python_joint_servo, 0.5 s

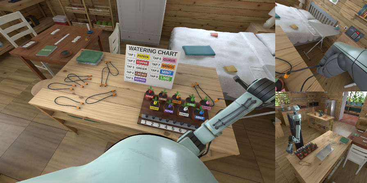R joints 44 37 107 -8 -104 16, 541 -459 1026, 12 -2 -99, 45 -89 7, 0, tips 19 48 149, 23 61 150, 8 54 76, -13 52 68. Torso joints 575. Base. Camera 102 18 1548, 59 15 -79, 25 -97 0
arm.servo_j([0.772, 0.648, 1.872, -0.148, -1.808, 0.276])
arm.gripper.move(0.000)
arm.move_thumb(0.019, 0.048, 0.149)
arm.move_index(0.023, 0.061, 0.150)
arm.move_middle(0.008, 0.054, 0.076)
arm.move_ring(-0.013, 0.052, 0.068)
torso.move(0.575)
base.move(0.000, 0.000, 0.000)

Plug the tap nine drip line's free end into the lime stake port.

arm.servo_j([0.765, 0.638, 1.818, -0.232, -1.815, 0.408])
arm.move_thumb(0.020, 0.059, 0.145)
arm.move_index(0.024, 0.051, 0.146)
arm.move_middle(0.008, 0.055, 0.076)
